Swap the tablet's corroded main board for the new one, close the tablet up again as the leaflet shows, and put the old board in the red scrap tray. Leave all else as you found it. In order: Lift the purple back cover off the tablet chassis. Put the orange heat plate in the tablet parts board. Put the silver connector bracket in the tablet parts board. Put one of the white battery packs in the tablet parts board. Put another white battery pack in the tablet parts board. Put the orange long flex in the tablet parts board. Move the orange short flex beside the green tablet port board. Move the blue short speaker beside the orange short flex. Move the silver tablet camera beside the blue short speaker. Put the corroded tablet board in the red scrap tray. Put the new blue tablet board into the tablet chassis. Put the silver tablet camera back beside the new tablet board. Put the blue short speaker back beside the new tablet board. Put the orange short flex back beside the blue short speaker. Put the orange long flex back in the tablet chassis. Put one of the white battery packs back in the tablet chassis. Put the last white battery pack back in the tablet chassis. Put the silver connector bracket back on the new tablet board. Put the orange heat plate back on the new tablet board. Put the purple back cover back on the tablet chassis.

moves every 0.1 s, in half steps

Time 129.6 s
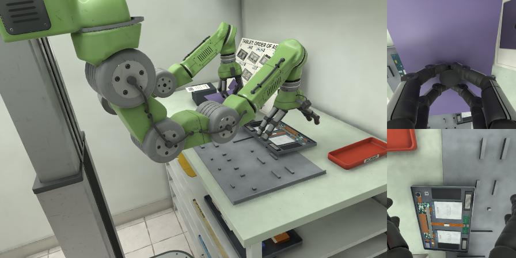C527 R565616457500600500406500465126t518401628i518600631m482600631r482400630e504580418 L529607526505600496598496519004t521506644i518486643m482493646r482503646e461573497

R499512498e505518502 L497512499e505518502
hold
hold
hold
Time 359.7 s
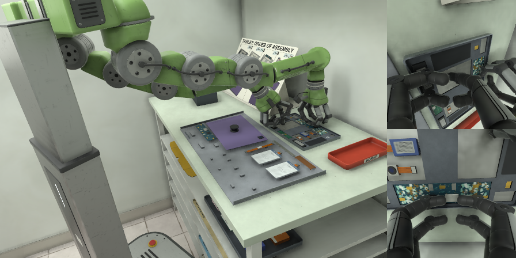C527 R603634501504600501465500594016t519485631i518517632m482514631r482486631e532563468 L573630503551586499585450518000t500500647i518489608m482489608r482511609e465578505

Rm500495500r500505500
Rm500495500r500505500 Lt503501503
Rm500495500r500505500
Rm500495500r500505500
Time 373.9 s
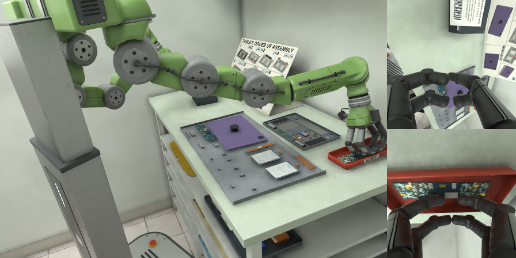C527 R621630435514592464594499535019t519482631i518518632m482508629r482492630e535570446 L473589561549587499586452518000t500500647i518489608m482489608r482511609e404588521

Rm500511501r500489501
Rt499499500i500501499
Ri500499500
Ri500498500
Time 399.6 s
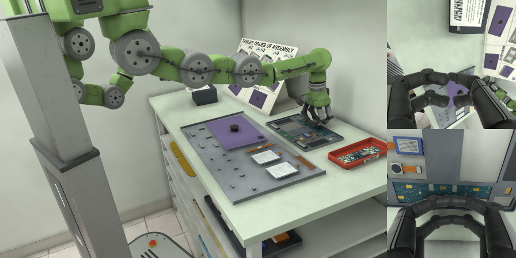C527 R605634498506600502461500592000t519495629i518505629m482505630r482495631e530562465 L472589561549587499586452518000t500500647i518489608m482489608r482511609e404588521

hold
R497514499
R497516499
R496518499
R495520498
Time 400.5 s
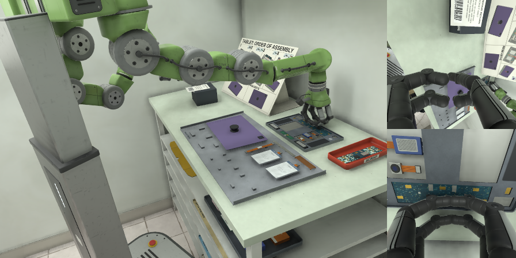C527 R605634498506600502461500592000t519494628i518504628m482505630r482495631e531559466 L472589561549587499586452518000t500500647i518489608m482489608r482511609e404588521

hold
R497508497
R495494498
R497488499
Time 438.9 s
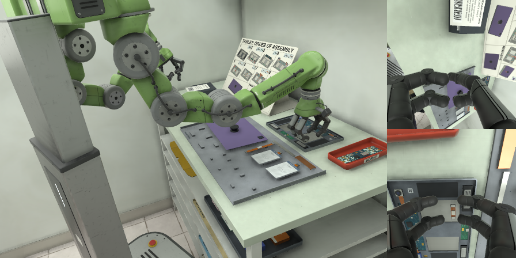C527 R584629466500600500405500468027t518472631i518516631m482516631r482482630e512584448 L472589561549587499586452518000t500500647i518489608m482489608r482511609e404588521

R498512494t500505500i500495500m500495500r500505500
R499508498t500505500r500504500
R497504499t500509500
R497502499t500507500
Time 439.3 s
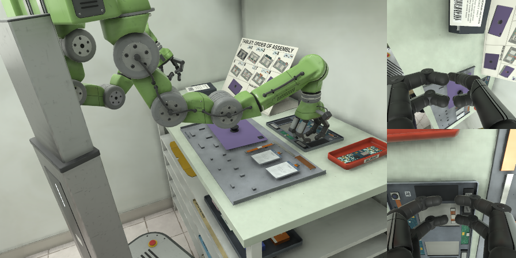C527 R585631466500600500405500468016t518480631i518513631m482513631r482487630e512585448 L473590561549587499586452518000t500500647i518489608m482489608r482511609e404588521

Rt500507500
Rt500505500
R498498501t500501499i500498499m500497499r500502499
Rt500501500i500500499m500499500r500501500
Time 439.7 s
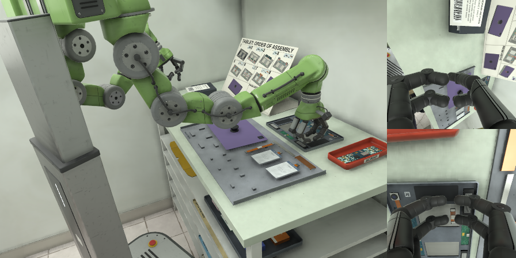C527 R585631466500600500405500468010t518485630i518512630m482512630r482488630e512585448 L472589561549587499586452518000t500500647i518489608m482489608r482511609e404588521

Rt500502500i500501500m500501500r500499500
Ri500501500m500501500r500499500
hold
hold
R496498499500498500500
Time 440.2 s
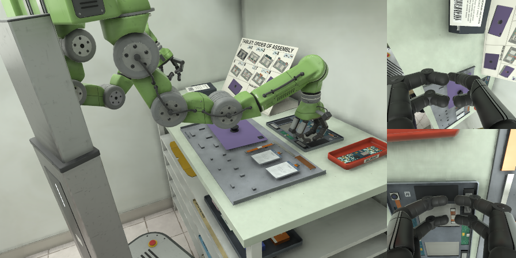C527 R585631466500600500405500468009t518487631i518512630m482512630r482487630e512585448 L472589561549587499586452518000t500500647i518489608m482489608r482511609e404588521

R494498500
R494500500500498500500
R494502500
R496502499
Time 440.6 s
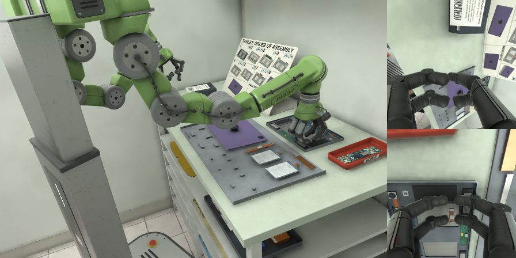C527 R584632466500600500406500467009t518487631i518512630m482512630r482487630e511585448 L472590561549587499586452518000t500500647i518489608m482489608r482511609e404588521

R497502499
R497502499
R498504501
R498504501
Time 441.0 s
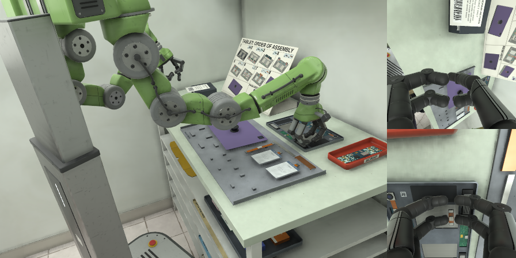C527 R584633466500600500406500466009t518487631i518512630m482512630r482487630e511586448 L472590561549587499586452518000t500500647i518489608m482489608r482511609e404588521

hold
hold
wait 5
R496500501
hold
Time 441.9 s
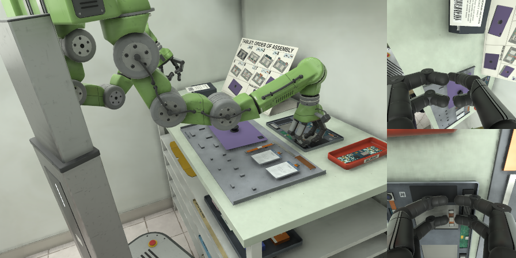C527 R584633466500600500406500467009t518487631i518512630m482512630r482487630e511586448 L472590561549587499586452518000t500500647i518489608m482489608r482511609e404588521

hold
hold
hold
R499498498
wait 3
Rt500505500i500495500m500495500r500504500
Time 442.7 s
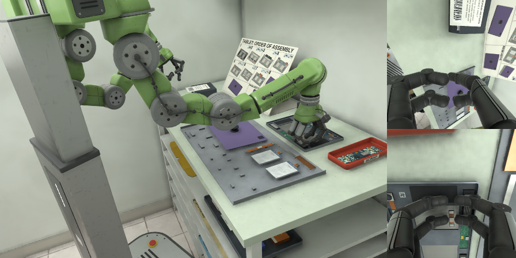C527 R584633466500600500406500466009t518487631i518512630m482512630r482487630e511586448 L472590561549587499586452518000t500500647i518489608m482489608r482511609e404588521

hold
Rt500505500m500495500r500504500
Rt500504500i500495500m500495500r500504500
Rt500504500i500496500m500496500r500504500
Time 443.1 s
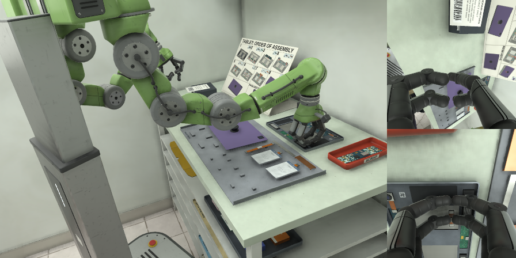C527 R584633466500600500406500466000t518493631i518508630m482507631r482491630e511586448 L472590561549587499586452518000t500500647i518489608m482489608r482511609e404588521

Rr500504500
Rt500502498i500497498m500497498r500503498
Rt500504497i500493496m500493496r500506497
Rt500506496i500490494m500490494r500509495
Rt500506496
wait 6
Rt500504497i500492496m500493496r500507496
Rt500500499i500498498m500499498r500502498
Rt500495500i500504500m500505500r500496500
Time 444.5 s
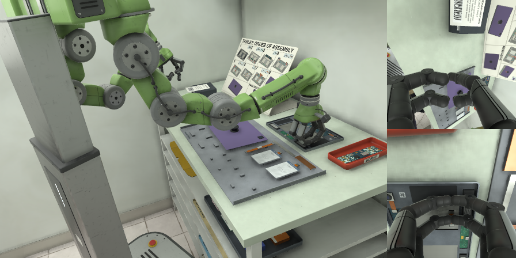C527 R584633466500600500406500466000t518494631i518506630m482506630r482493630e511586448 L472590561549587499586452518000t500500647i518489608m482489608r482511609e404588521

Rt500493500i500507500m500507500r500494500
hold
Rt500497500
hold
Rm500501500
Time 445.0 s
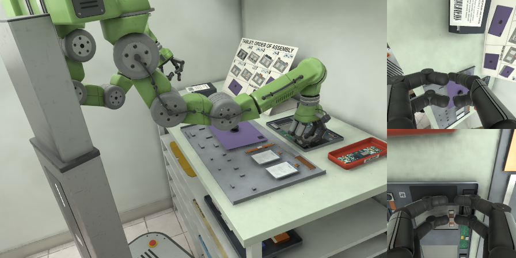C527 R584633466500600500406500466009t518487631i518513631m482512631r482488630e511586448 L472590561549587499586452518000t500500647i518489608m482489608r482511609e404588521

hold
hold
hold
hold
hold
R496498501
R496500501
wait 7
R497500499t500505500i500495500m500495500r500505500
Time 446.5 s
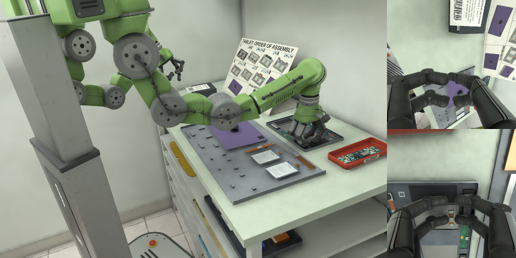C527 R584634466500600500406500466009t518487631i518513630m482512630r482488630e511586448 L472590561549587499586452518000t500500647i518489608m482489608r482511609e404588521

hold
Rt500505500i500495500
Rt500504500i500495500m500495500r500505500
Rt500504500i500496500r500499500
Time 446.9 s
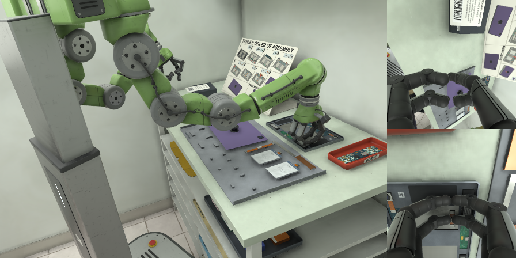C527 R584634466500600500406500466000t518493631i518508631m482507630r482492631e511586448 L472590561549587499586452518000t500500647i518489608m482489608r482511609e404588521

Rt500500499i500498498m500498499r500502498
R497500499t500501497i500495496m500496497r500505496
Rt500505496i500491494m500492495r500511495
hold
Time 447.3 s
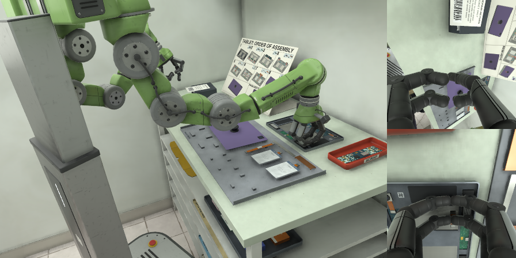C527 R584634466500600500406500466000t518493629i518506629m482505629r482493629e511587448 L472590561549587499586452518000t500500647i518489608m482489608r482511609e404588521

Ri500492496r500509496
hold
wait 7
R498498501497500499500
R498498501495500498500
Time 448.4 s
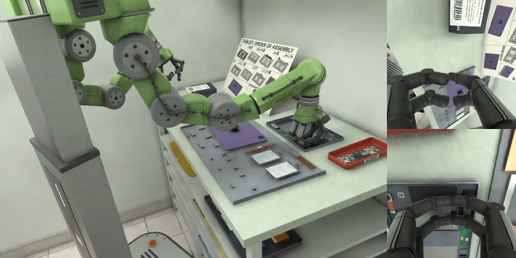C527 R584634466500600499406500467000t518494630i518505630m482505629r482494630e511586448 L472589561549587499586452518000t500500647i518489608m482489608r482511609e404588521

R498498501495500498500
R500498500
R503500501
R504500501
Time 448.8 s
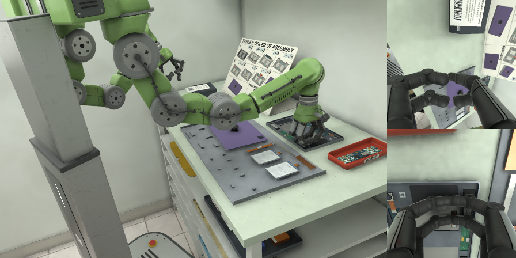C527 R584634466501600497406500466000t518494630i518505630m482505629r482494630e511586449 L472589561549587499586452518000t500500647i518489608m482489608r482511609e404588521

R505498502
R505498502
R508500504
R507500502
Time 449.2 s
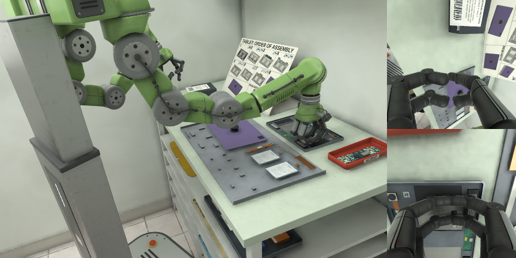C527 R586634467501600497406500467000t518494630i518505630m482505629r482494630e512585449 L472590561549587499586452518000t500500647i518489608m482489608r482511609e404588521

R505500502
R504498501
R504498501
R503498501
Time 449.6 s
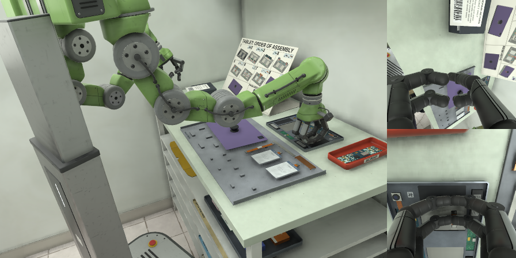C527 R587634467501600497406500466000t518494630i518505630m482505629r482494630e514585449 L472590561549587499586452518000t500500647i518489608m482489608r482511609e404588521

hold
hold
hold
R497496499
R499494498
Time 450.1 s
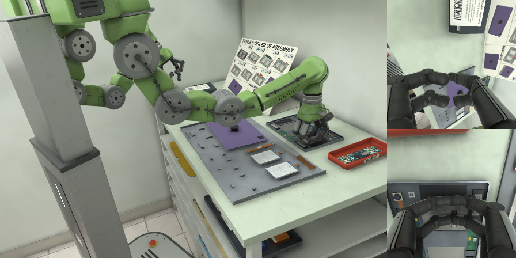C527 R587634467501600497406500466000t518494630i518505630m482505629r482494630e514584449 L472590561549587499586452518000t500500647i518489608m482489608r482511609e404588521

R499492498
R497492499
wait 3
Rt500504498i500494497m500494497r500507496
R496498499t500500499i500499499m500499499r500501498
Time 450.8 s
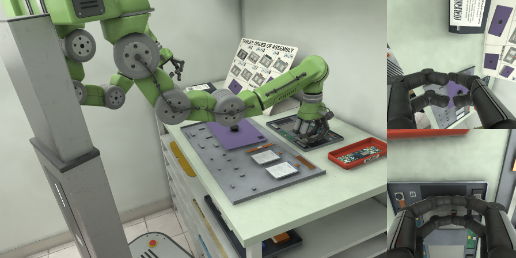C527 R587633467501600497406500467000t518494630i518505630m482505629r482494630e514584449 L472590561549587499586452518000t500500647i518489608m482489608r482511609e404588521

R493498498t500495500i500505500m500505500r500496500
R491498499t500494501i500507501m500507501r500494501
R493498498t500495501
R494498500
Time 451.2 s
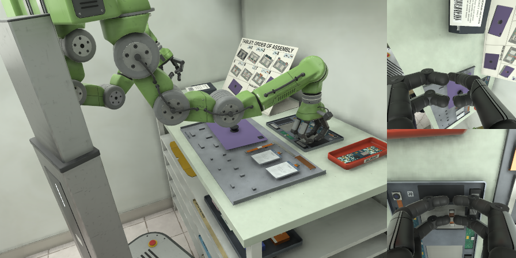C527 R586633467501600497406500466006t518488631i518511630m482511630r482489630e513585449 L472589561549587499586452518000t500500647i518489608m482489608r482511609e404588521

Rr500498500
R498500501
R497500499
R497500499
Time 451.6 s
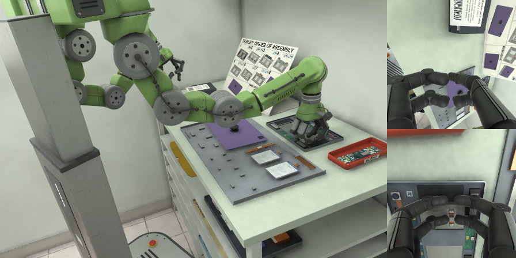C527 R586633467501600497406500467009t518487631i518512631m482512630r482488631e513585449 L472590561549587499586452518000t500500647i518489608m482489608r482511609e404588521

R497500499
hold
R497500499
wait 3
R497498503
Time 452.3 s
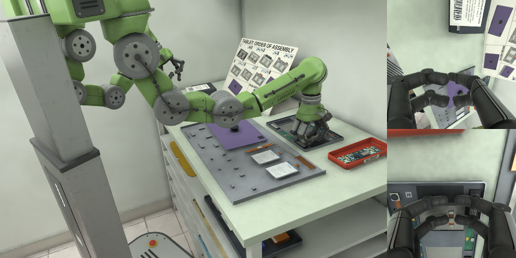C527 R586634467501600497406500467009t518487631i518512631m482512630r482487631e513585449 L472590561549587499586452518000t500500647i518489608m482489608r482511609e404588521

hold
R497498503
hold
hold
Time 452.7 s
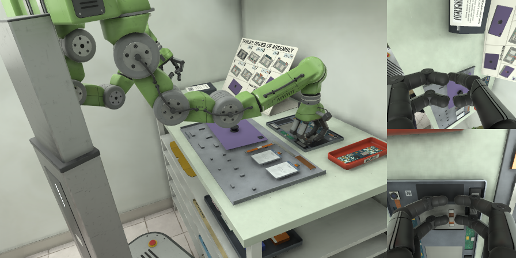C527 R586634467501600497406500467009t518487631i518512631m482512630r482487631e513585449 L472590561549587499586452518000t500500647i518489608m482489608r482511609e404588521

hold
Rt500506500i500495500m500495500r500505500
hold
Ri500495500m500495500r500505500
Rt500504500i500495500m500495500r500505500
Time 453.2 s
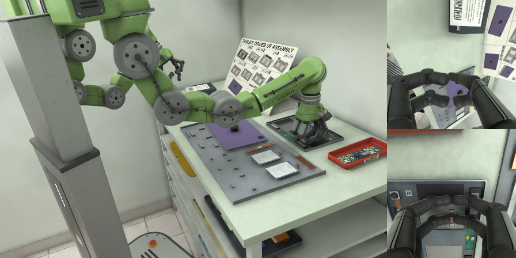C527 R586633467501600497406500467000t518493631i518508631m482509631r482491631e513585449 L472589561549587499586452518000t500500647i518489608m482489608r482511609e404588521

Rt500500499i500498498m500497498r500503498
Rt500502497i500495496m500494496r500506496
Rt500503496i500493495m500491494r500509494
hold
hold
hold
Ri500495497
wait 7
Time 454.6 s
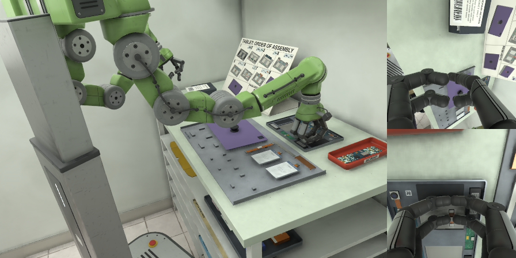C527 R586633467501600497406500467000t518494629i518506629m482509631r482491631e513585449 L472590561549587499586452518000t500500647i518489608m482489608r482511609e404588521

R499492498e505506502
R500486500
R500480511
R503476525
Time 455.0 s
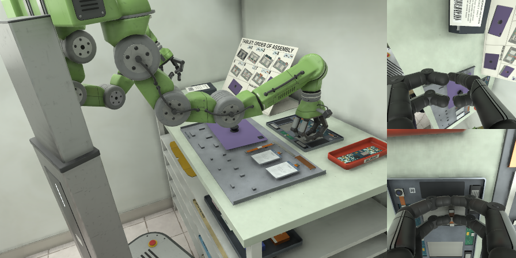C527 R587631469501600497406500467000t518494629i518506629m482509631r482491631e513585450 L473589561549587499586452518000t500500647i518489608m482489608r482511609e404588521

R504486541
R506494553499500498500
R507500559
R505498560501502497500
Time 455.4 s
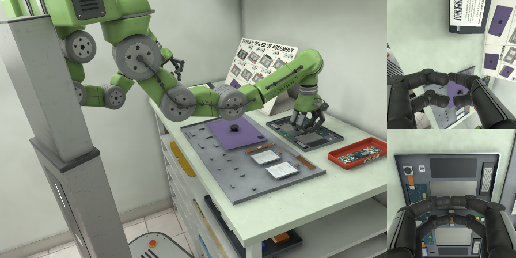C527 R588630480502600497406500467000t518494629i518506629m482509631r482491631e516582455 L472590561549587499586452518000t500500647i518489608m482489608r482511609e404588521

R507498559
R508496559
R508496559501500497500
R507498559
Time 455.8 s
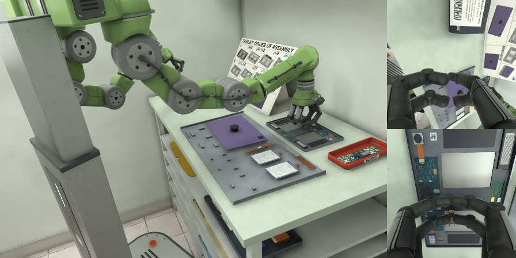C527 R591630492502600497405501467000t518494629i518506629m482509631r482491631e519578462 L472589561549587499586452518000t500500647i518489608m482489608r482511609e404588521

R505498560501502497500
R506498557
R503502550
R502504542501500497500
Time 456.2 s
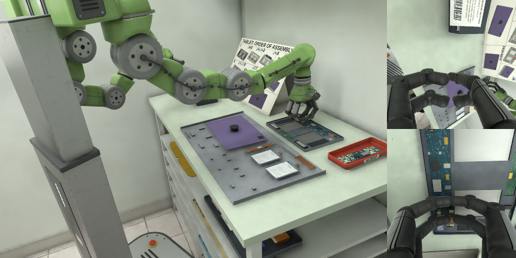C527 R592631503503600497405502468000t518494629i518506629m482509631r482491631e522573468 L472590561549587499586452518000t500500647i518489608m482489608r482511609e404588521

R500508523
R499510509
R497508499
hold
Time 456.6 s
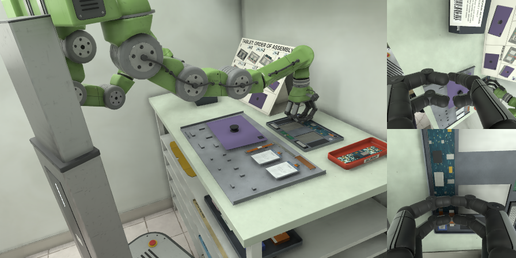C527 R592633505504600497405503468000t518494629i518506629m482509631r482491631e523572470 L472589561549587499586452518000t500500647i518489608m482489608r482511609e404588521

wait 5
R496498499
hold
R496500499
hold
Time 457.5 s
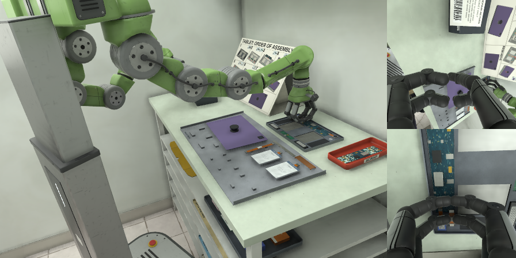C527 R592633505504600497405503468000t518494629i518506629m482509631r482491631e522572470 L472590561549587499586452518000t500500647i518489608m482489608r482511609e404588521

hold
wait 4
R499498498
hold
R497500499
